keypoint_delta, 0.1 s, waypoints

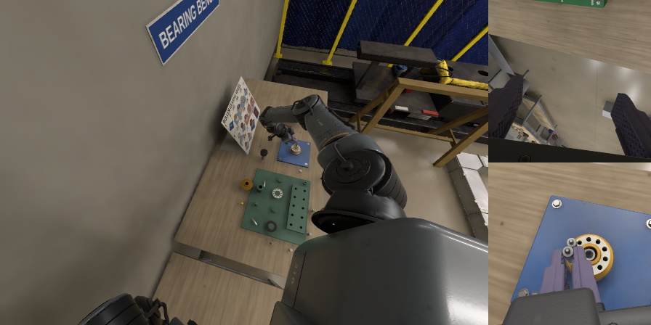R 308 806 617, 70 71 11, 16 0 -99, 10. L -114 525 -222, 33 76 -56, 52 35 78, 94. Base. Head -66 60. Camera 1765, 0 87 50, 100 0 0

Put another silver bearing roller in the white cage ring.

R500507499501501492498501512 L500500499501500503501501502 B500500500 E500500
